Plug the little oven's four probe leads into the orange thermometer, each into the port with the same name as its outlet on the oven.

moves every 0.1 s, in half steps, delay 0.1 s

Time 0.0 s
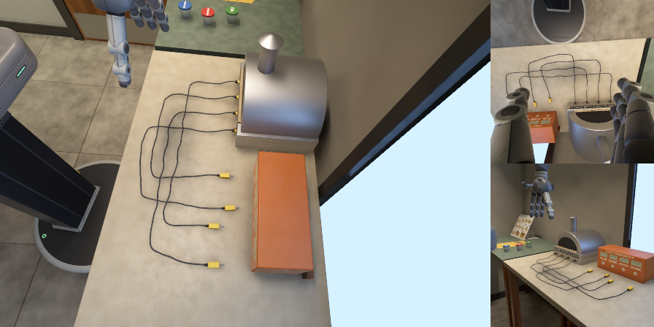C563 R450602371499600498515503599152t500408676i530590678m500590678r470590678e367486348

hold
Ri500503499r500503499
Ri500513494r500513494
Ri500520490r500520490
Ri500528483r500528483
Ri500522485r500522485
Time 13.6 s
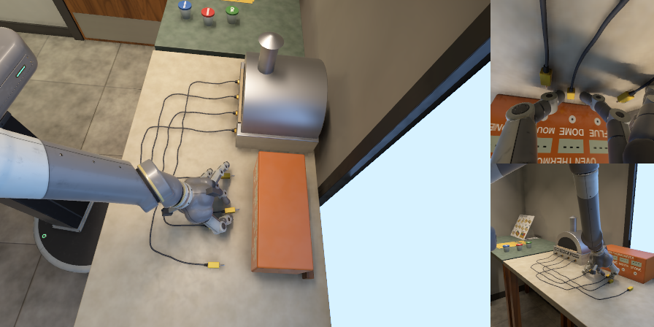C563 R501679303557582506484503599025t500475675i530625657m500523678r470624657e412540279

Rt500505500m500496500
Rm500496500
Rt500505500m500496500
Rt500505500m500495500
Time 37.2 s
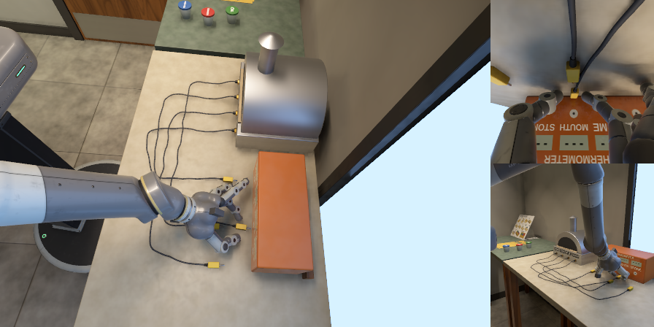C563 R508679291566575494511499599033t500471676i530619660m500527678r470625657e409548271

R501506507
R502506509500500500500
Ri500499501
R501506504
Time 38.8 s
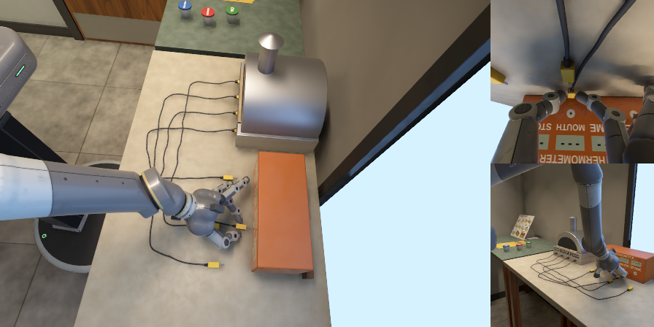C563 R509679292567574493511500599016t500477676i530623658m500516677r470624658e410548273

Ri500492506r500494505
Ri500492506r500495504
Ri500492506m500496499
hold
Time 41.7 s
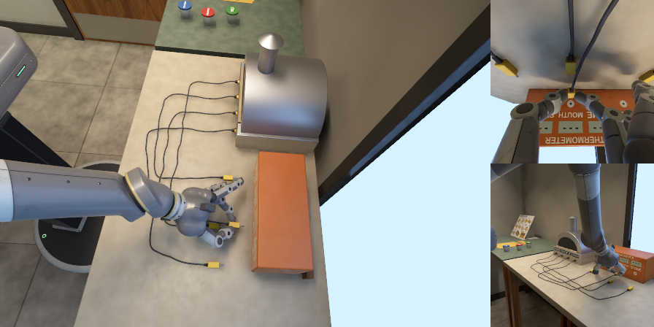C563 R503673292567574498506498600011t500480676i530610668m500514678r470612668e403543270

R475500499504492499500
R473502497501492499500
R475502499503494500500
R476502500503494500500
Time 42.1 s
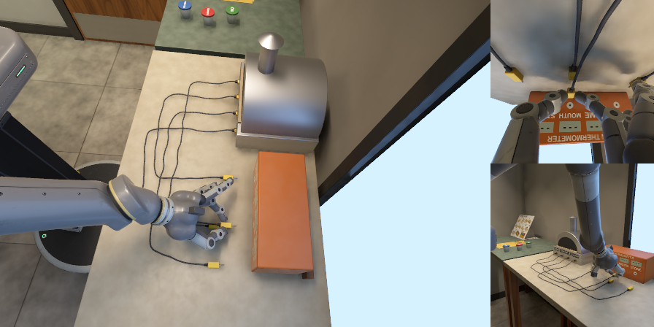C563 R497673292567574503501496600011t500480676i530610668m500514678r470612668e396544265

R477502499501496499500
R477504499e474512483
R480506502
R484506503
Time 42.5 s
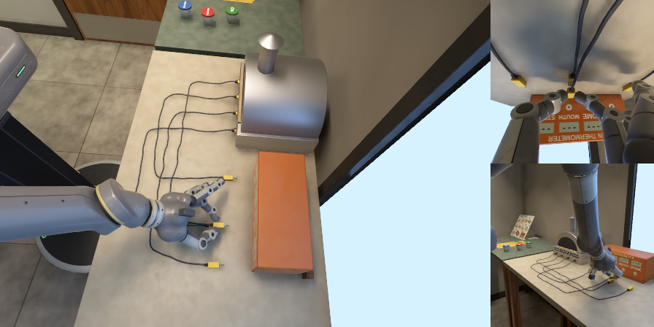C563 R492674291567574505499494600011t500480676i530610668m500514678r470612668e390546261

R487506504
hold
R497502500
hold
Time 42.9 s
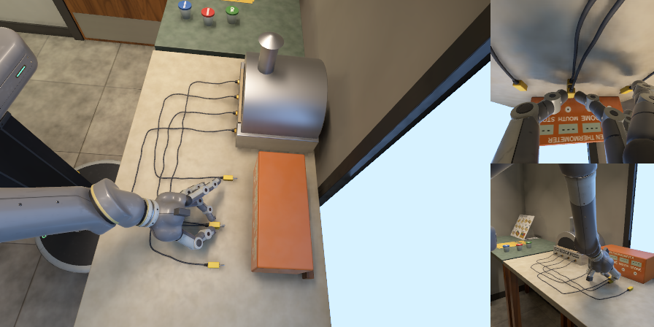C563 R490675292568574505498494600011t500480676i530610668m500514678r470612668e388547260

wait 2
R499502499
R499504499
R497506500
hold
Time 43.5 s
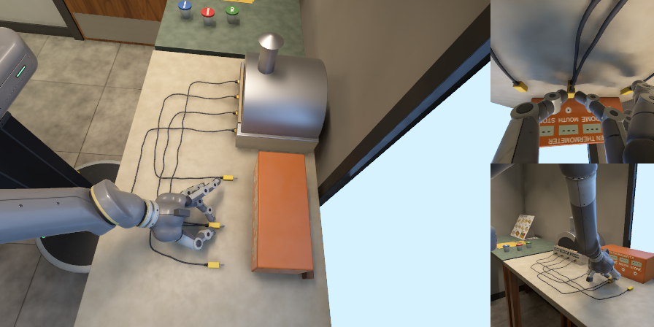C563 R490675292568574505498494600011t500480676i530610668m500514678r470612668e388547260

R500506500
R501506499
R500508500
R500510500
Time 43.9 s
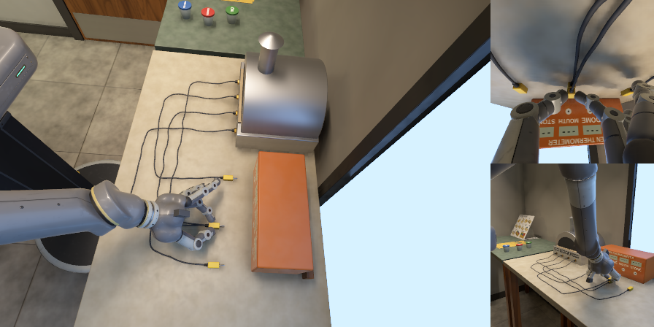C563 R490676292568573505498494600010t500480676i530610668m500514678r470612668e388548259

R500510500
R501506501
R500504500
R501504499
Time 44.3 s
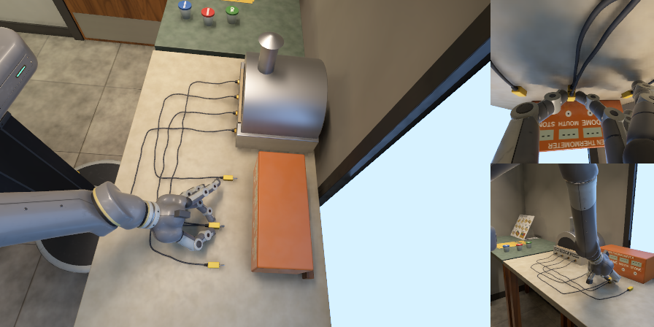C563 R490678292568574505498494600010t500480676i530610668m500514678r470612668e389550259

R501504499
hold
hold
hold
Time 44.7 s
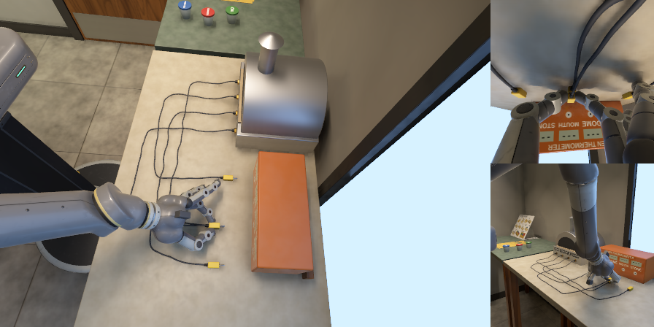C563 R490678292568574505498494600008t500481675i530610668m500512677r470612668e389550259

R500498500t500502500m500496498
R500496500t500504499i500498501m500493497r500504497
R501494499t500505498i500493504m500491496r500501499
R503496500i500492505r500499501
R503496500t500506498i500492505r500498501
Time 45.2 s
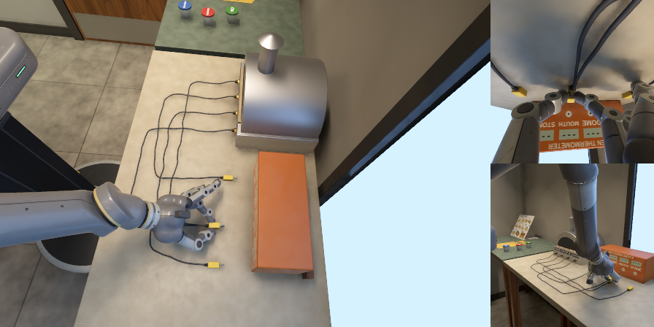C563 R490678291568574505498494600007t500481676i530608669m500511677r470612668e389550259

R501494499i500492504r500499501
R500492500
R501494501i500496502r500501499
Ri500497501
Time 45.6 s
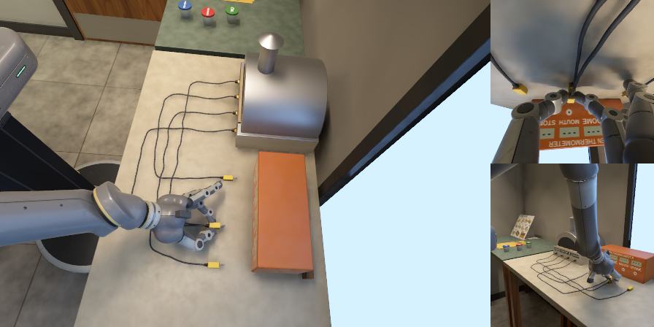C563 R490676291568574505498494600006t500482675i530598675m500511677r470607671e389549260

hold
hold
hold
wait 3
R504496499
